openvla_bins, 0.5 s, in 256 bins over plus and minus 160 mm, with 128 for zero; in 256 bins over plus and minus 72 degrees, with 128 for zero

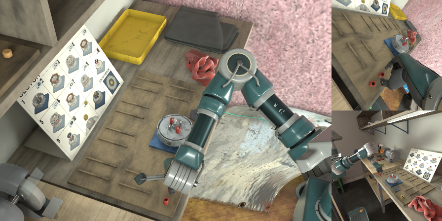R 16 225 1194, 1 69 73, -7 -73 68, 18, tips 15 23 125, 15 70 125, 6 43 74, -10 40 66, -22 39 59. Base. Camera 1084, 0 -68 -73

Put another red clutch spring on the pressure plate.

128 130 131 128 127 128 48 128 129 128 128 128 128 128 128 128 128 128 128 128 128 128 128 128 128
